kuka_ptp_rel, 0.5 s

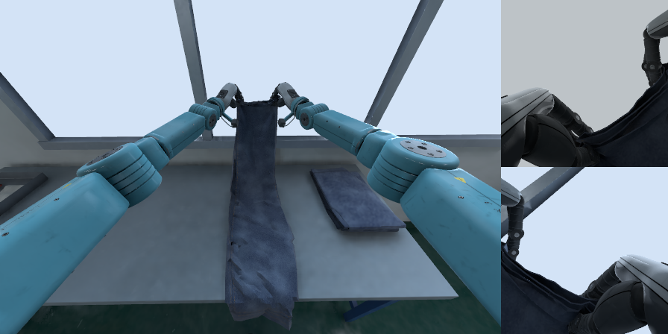R joints 89 11 -88 33 81 7 9, 808 -92 440, 76 36 -55, 52 17 84, 0, tips 13 37 126, 22 50 126, 6 51 126. L joints 85 2 -69 26 60 3 12, 808 43 439, 76 -36 -54, -52 17 -84, 0, tips 14 -40 124, 23 -52 126, 3 -48 124. Torso joints 401. Base. Head 0 40. Camera 125 0 668, 77 0 -64, 0 -100 0

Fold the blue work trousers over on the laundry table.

R: PTP_REL {A1 -8.00, A2 0.65, A3 27.23, A4 6.19, A5 -13.04, A6 -8.41, A7 -12.57}
R: SET_thumb({thumb_x -2.0, thumb_y -15.8, thumb_z 10.0})
R: SET_index({index_x 0.9, index_y 9.4, index_z 6.1})
R: SET_middle({middle_x 0.0, middle_y 5.2, middle_z 3.0})
L: PTP_REL {A1 -6.43, A2 0.16, A3 23.09, A4 8.69, A5 -12.93, A6 -7.20, A7 -10.04}
SET_torso({t1 -40.8})
